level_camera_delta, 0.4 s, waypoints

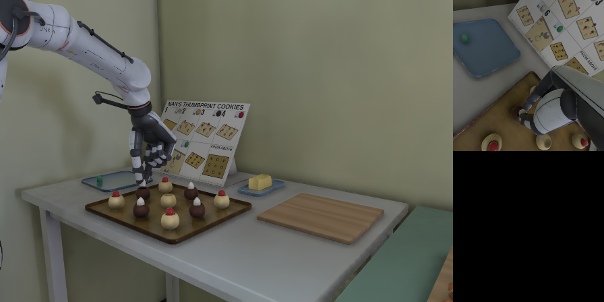R -242 273 1016, -10 97 -24, 37 26 89, 1, tips 21 49 176, 23 79 179, 9 64 90, -14 60 80, -31 59 72. Base. Camera 343, 0 19 98, 100 1 0

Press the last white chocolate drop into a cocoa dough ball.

R501509501500500500499t501511497i502490497m500499500r500500500l501500500 B500500500
